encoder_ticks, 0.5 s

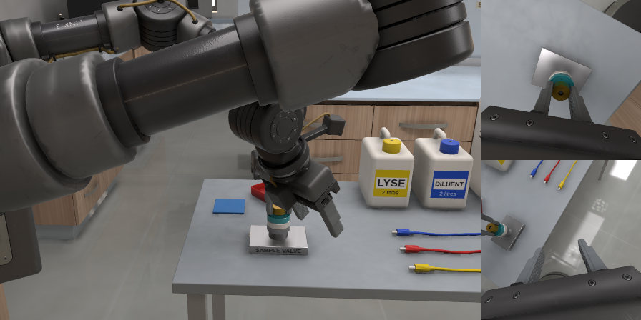R joints 112 32 -111 130 -70 -23 -3, 525 -192 186, 52 8 -85, 15 -99 0, 60. L joints 103 -6 -129 64 -58 29 -129, 610 38 86, 0 0 -100, -92 39 0, 28. Torso joints 755. Camera 89 -722 537, 46 81 -35, 87 -49 0
3325,2411,790,3527,1251,1789,2016,60,3222,1976,582,2778,1393,2375,582,28,755

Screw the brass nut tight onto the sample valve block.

3325,2412,790,3527,1251,1789,2016,60,3221,1976,586,2775,1388,2373,598,58,755
